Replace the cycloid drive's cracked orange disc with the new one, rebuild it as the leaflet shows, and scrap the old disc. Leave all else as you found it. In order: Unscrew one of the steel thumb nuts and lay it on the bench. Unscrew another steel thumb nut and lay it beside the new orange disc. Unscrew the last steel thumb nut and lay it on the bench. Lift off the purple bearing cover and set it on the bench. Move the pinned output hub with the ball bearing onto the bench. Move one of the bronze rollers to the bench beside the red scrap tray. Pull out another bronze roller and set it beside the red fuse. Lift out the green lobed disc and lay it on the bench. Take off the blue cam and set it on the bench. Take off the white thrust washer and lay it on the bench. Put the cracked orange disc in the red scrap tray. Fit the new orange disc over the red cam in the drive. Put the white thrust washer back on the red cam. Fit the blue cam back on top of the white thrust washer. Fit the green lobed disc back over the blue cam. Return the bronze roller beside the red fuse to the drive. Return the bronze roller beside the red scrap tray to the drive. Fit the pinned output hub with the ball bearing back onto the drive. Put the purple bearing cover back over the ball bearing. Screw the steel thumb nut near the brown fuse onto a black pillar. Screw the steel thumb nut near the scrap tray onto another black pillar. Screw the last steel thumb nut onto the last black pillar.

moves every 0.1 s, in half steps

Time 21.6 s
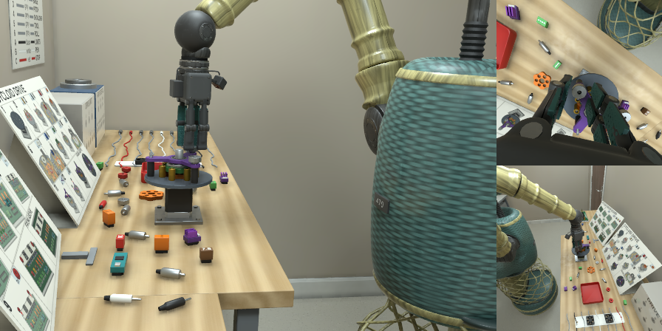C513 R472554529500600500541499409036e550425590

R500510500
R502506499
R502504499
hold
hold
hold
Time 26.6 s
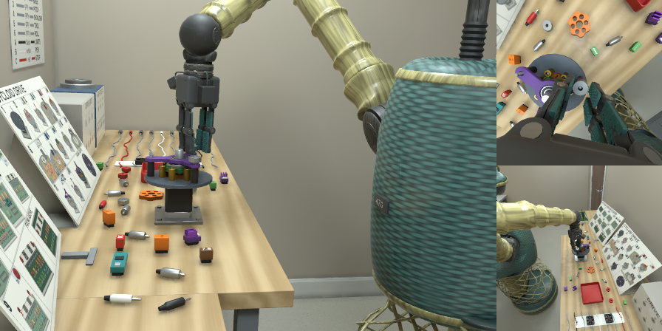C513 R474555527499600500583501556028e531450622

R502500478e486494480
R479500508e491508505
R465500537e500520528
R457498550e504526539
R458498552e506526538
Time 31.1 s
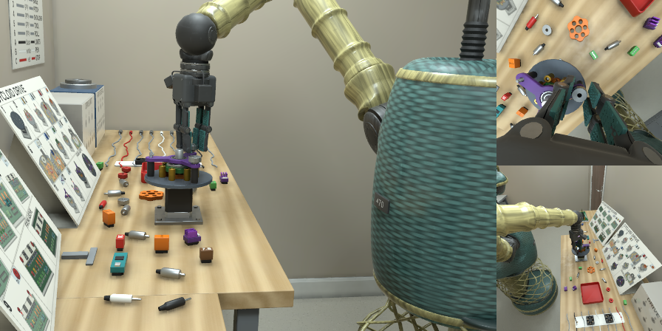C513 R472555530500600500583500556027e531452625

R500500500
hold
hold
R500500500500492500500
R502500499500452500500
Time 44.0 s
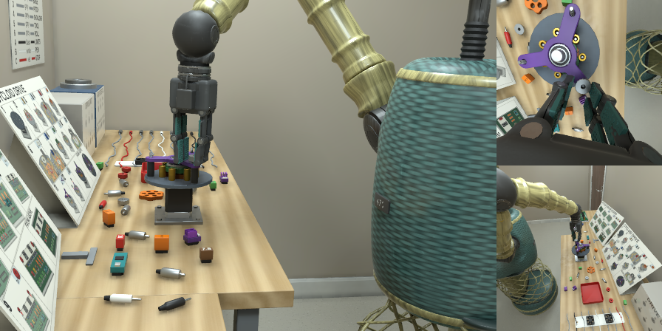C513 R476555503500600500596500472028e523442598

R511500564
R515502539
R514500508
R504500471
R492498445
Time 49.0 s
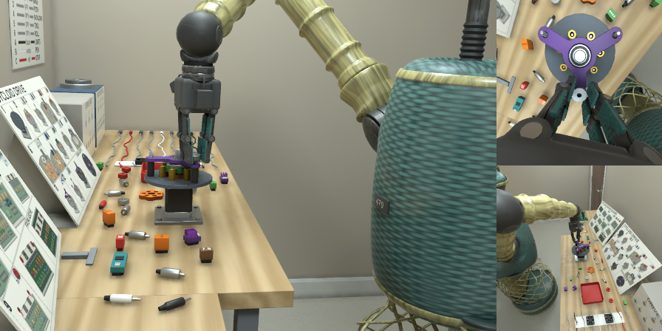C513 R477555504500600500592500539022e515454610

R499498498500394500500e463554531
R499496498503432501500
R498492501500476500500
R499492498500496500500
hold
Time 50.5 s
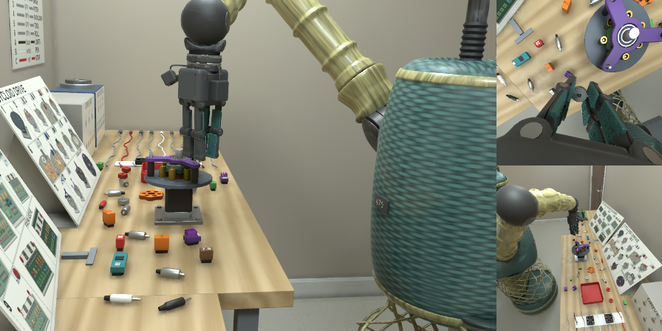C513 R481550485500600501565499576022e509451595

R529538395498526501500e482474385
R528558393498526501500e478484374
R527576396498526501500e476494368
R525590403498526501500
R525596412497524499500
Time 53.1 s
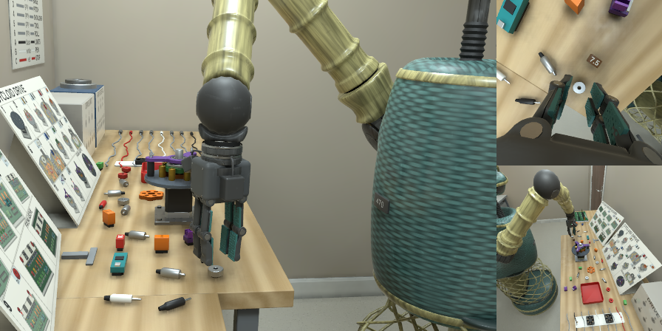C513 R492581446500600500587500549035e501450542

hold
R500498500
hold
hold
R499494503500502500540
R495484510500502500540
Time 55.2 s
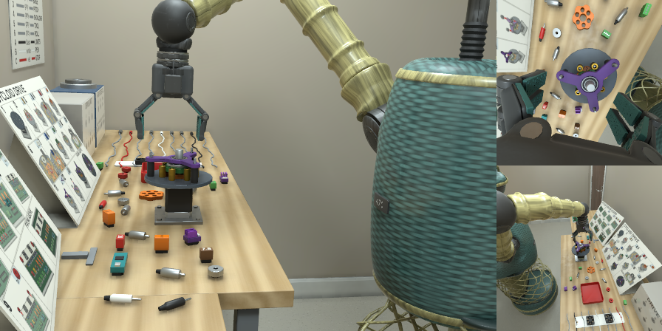C513 R462550514500600499599500517108e520450611

R491526516
R496524506502502499500
R498518501
hold
hold
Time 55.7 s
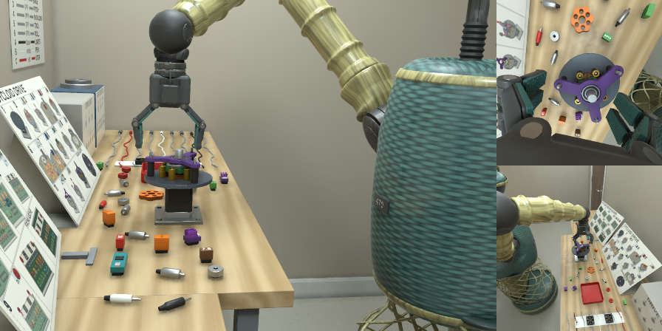C513 R462554515500600500599500516108e519452611

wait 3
R502502499
R502504499
R502506499
R502510499500498500500
R502516499
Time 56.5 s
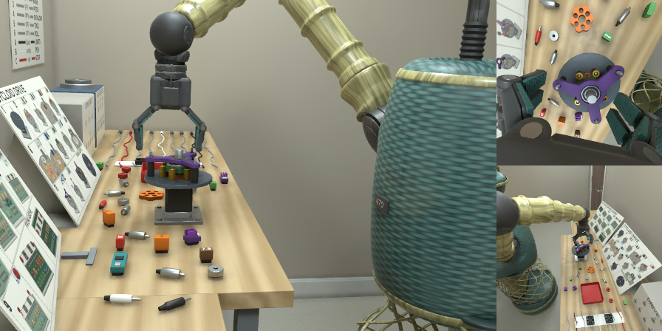C513 R462556515500600500599500516108e518452611

R502518499
R502516499
R502514499
R499508498
R499504498
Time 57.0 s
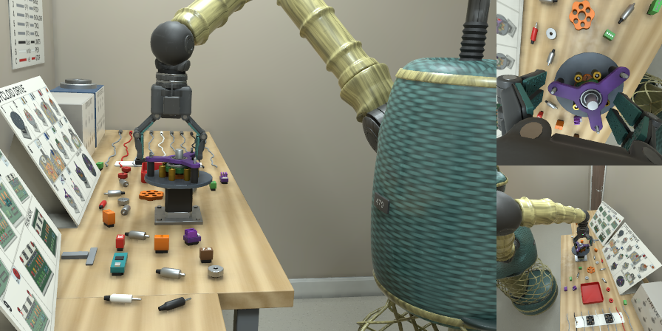C513 R462560515500600500599500516108e517452610

hold
hold
hold
R500498500500500500480
hold
hold
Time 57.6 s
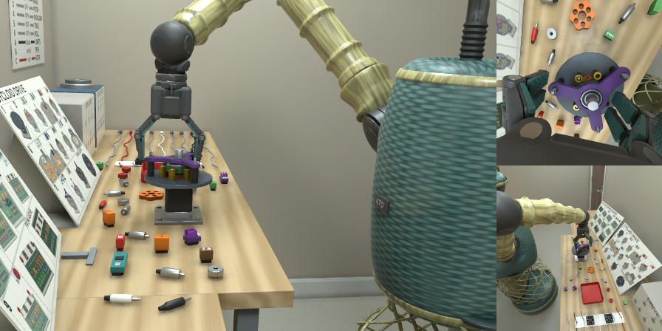C513 R462560515500600500599500516095e517452610

hold
hold
R500502500500500500492
hold
hold
R500496500
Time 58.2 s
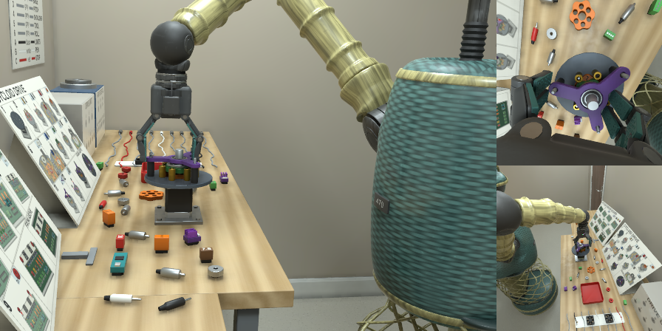C513 R462560515500600500599500516094e517452610

R500490500e502502506
R501476497e505498507
R501466497e511494507
R505456496500496500500e515492505
R509452490500488500500e514492503
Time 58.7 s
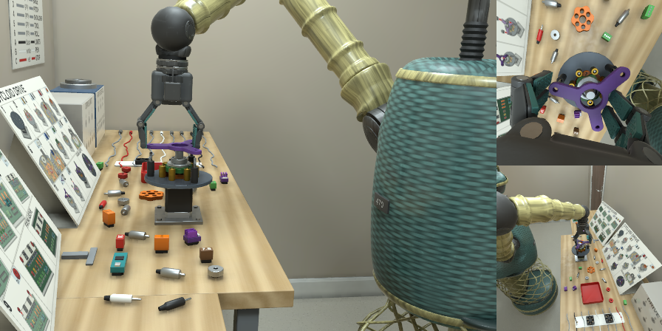C513 R462553515500600500598500518094e519452612

R522464473500472500500e502496495
R536480452502452499500e486502486
R549494432502432499500e471508474
R561500417500416500500e462510467
R569502410500408500500e457514459
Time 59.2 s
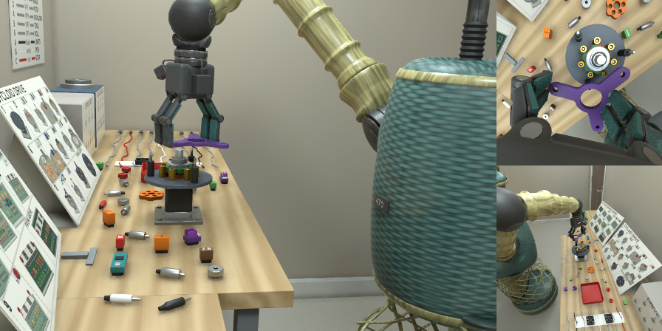C513 R475548498499600501571500571094e515452607

R570506408500404500500e451516450
R570520408499404498500e444520442
R569538406499404498500e438526431
R567560411499410498500e433534423
R563580417499416498500e432542415
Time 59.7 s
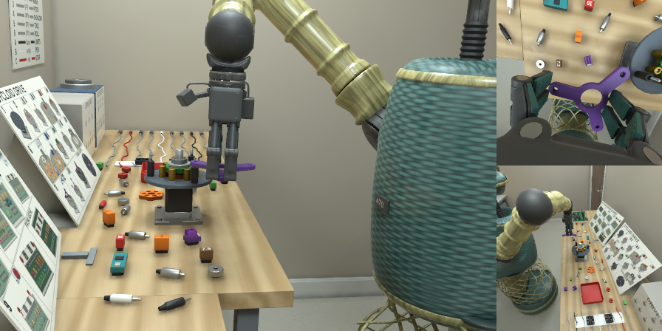C513 R493557474500600501491499600094e500457589

R551598432499430498500e433546418
R537608450497448499500e442548426
R520606473497472499500e454542445
R509594490498488501500e466538460
R503572497
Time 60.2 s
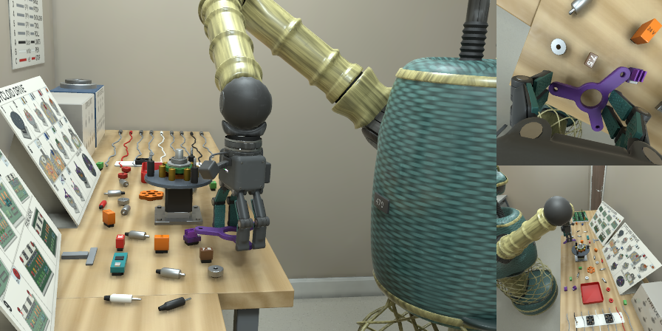C513 R500584465500600500459500591094e486468570

R500552500
R500530500
R500516500
R500508500
R500506500
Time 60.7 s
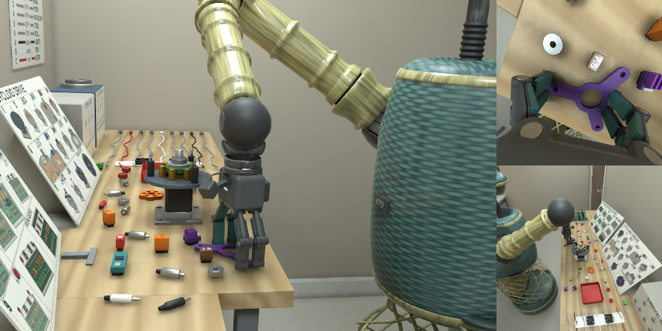C513 R500590465500600500459500591094e483471567

R500506500
R500506500
hold
hold
R500502500500500500510
R500500500
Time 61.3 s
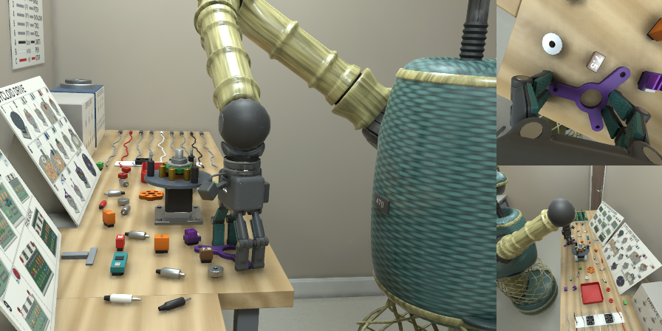C513 R500591465500600500459500591094e483472567

R500498500
R500492500
R500478500
R500464500
R502456499e512486515
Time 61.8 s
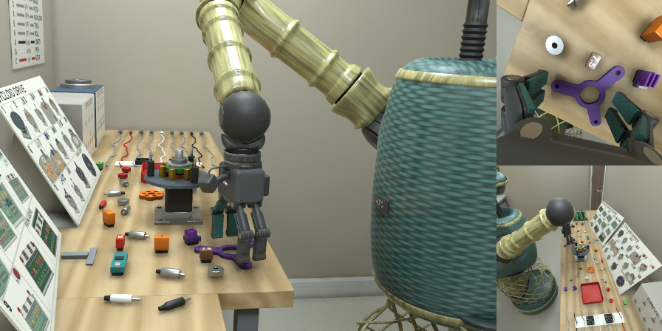C513 R500586465500600499459501591104e485469569

R502460499e510490515
R500472500e508492510
R500486500e504496505
R500494500e502498499
hold
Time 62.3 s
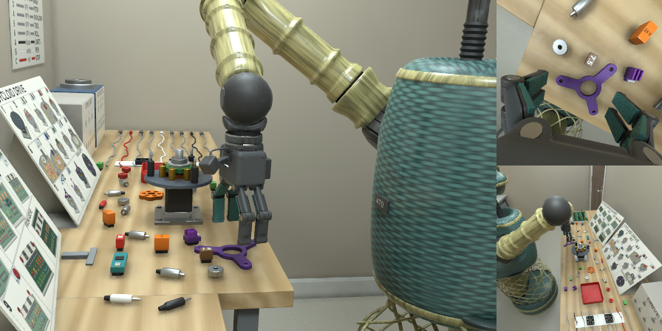C513 R500580465500600500459500591104e487468571

hold
hold
R500494500500502500460
R498486505500504500460
R490464519500510500460
R478440534500520500460e527482556
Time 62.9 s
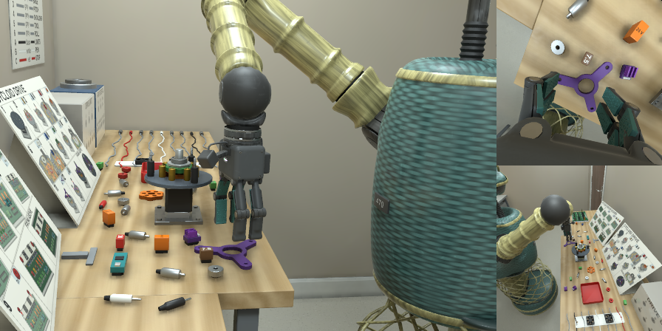C513 R499576466500600500462500593064e488466574

R465414556500532500465e542474584
R453402573500542500500e554472599
R444402585500550500500e561476605
R442416590502554499500e560484597
R439440593502554499500e555492588
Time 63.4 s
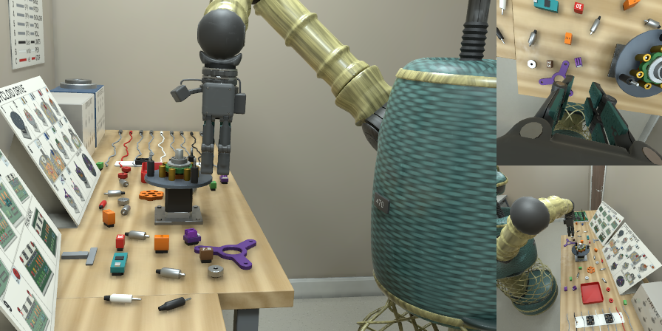C513 R488555484500600499496501600030e503460601

R439464593502554499500e547500579
R440484591502554499500e539508569
R441496588503554501500e534510562
R448500577503546501500
R459500562501538502500
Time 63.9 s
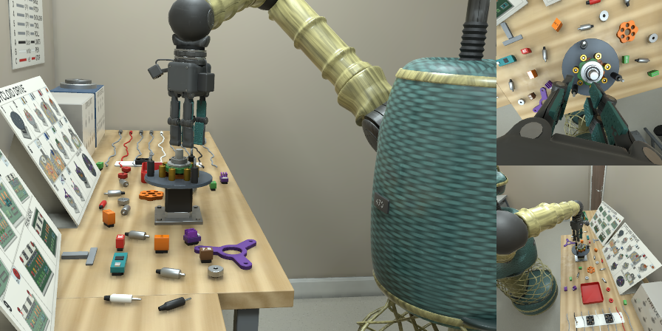C513 R472548508500600499544500590030e513462620

R472502540501526502500
R484504521503514501500
R492508507
R498510501
hold
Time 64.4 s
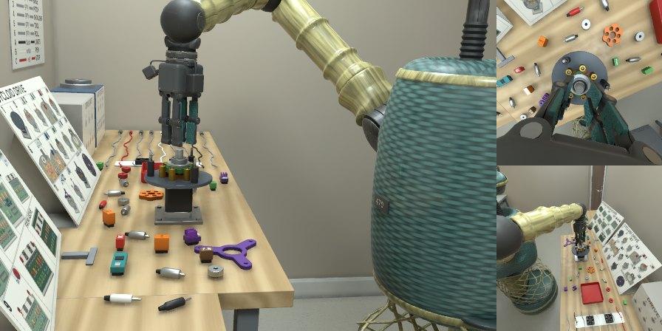C513 R467549516500600500558500581030e515463623

hold
hold
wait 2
R502502499
R502504499
R502508499
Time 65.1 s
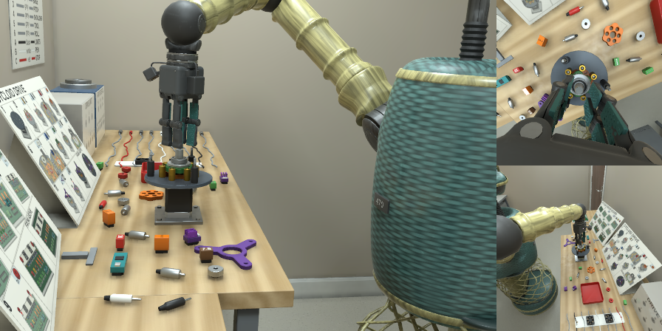C513 R467550516500600500558500581030e515463623

R501512497
R501516497
R502518499
R502518499
R500514500
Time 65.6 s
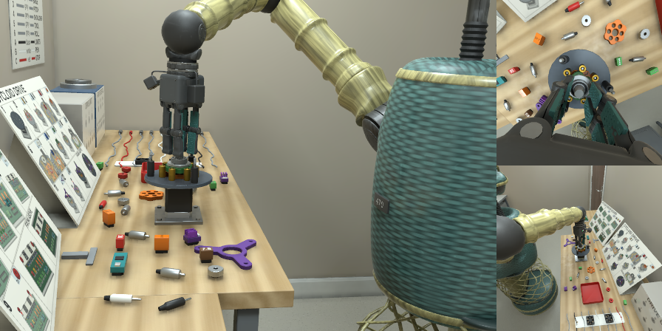C513 R468555516500600500558500581030e514464622

R499508498
hold
hold
R500500500
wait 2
R502500499500500500479
Re497508503
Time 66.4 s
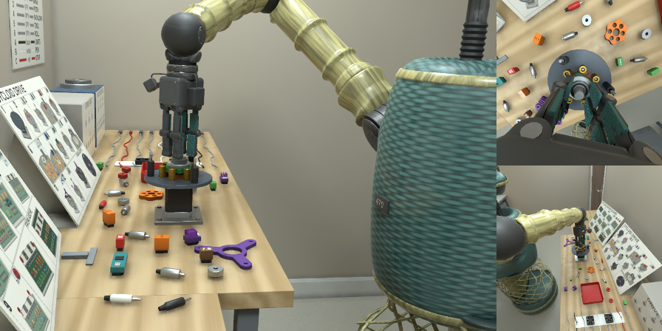C513 R467555516500600500558500581030e513464622

hold
hold
hold
R499500498500500500496
hold
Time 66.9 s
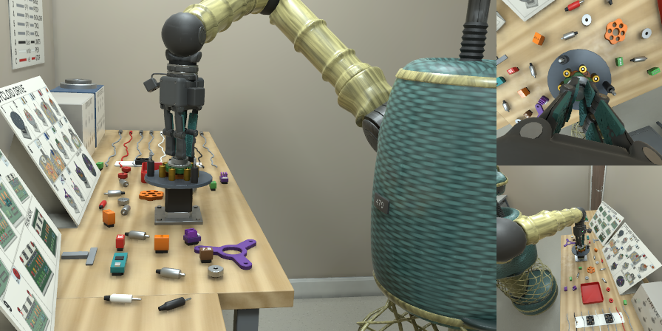C513 R467555516500600500558500581012e513465622

hold
hold
R500494500
R500488500
R502478499
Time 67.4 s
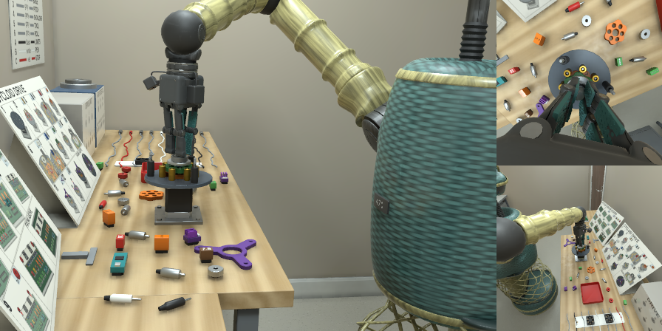C513 R467554516500600500558500581012e513465622

R502468499
R500456500
R502446499
R503438497500498500500
R507436491500496500500e513486500
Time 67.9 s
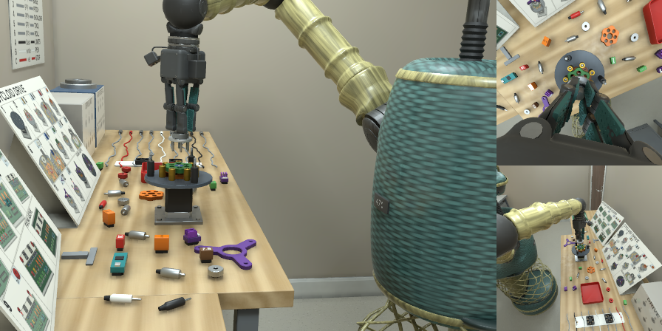C513 R468540515500600500557501582012e518461623

R519454478500488500500
R533478462502480499500
R548494441502470499500
R562506426500460500500
R567524422500458500500e469492452
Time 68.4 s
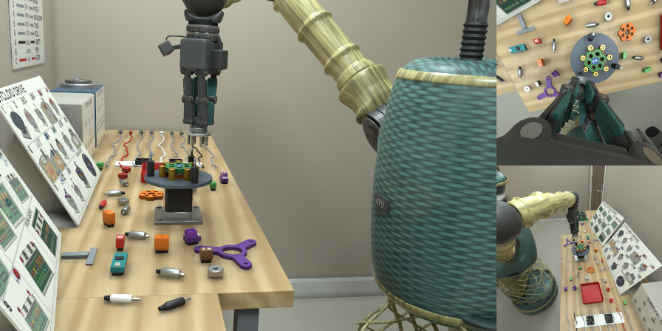C513 R478536503499600500538500593012e516456615

R564542427499460498500
R553566437499466498500
R540584453497474499500
R522598473497484499500
R509604490e455530472
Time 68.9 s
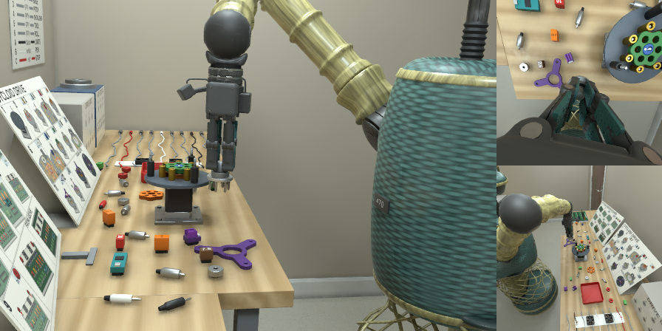C513 R490558489500600500511500599012e506457601

R503600497e457532478
R501588497e466526478
R500568500e474520482
R500548500
R501528502500498500500
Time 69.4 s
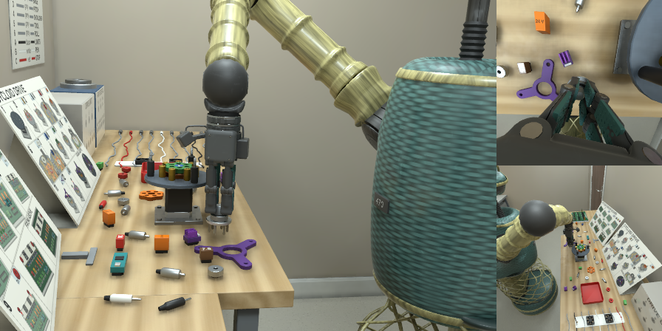C513 R491577488500600500511500599012e497464596

R500512500
R500506500
R500506500
R500506500
R502506499
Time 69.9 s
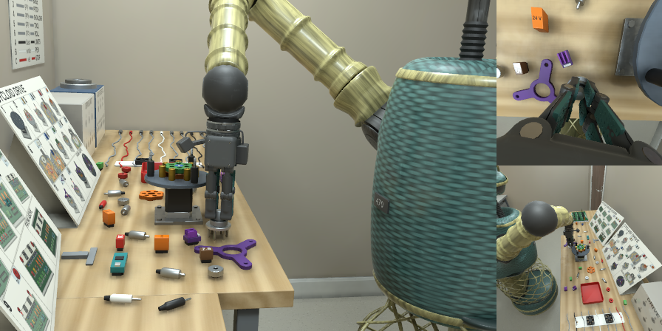C513 R491579489500600500510500600012e496464595

hold
hold
hold
R500502500500500500510
R500498500500500500509
R500494500
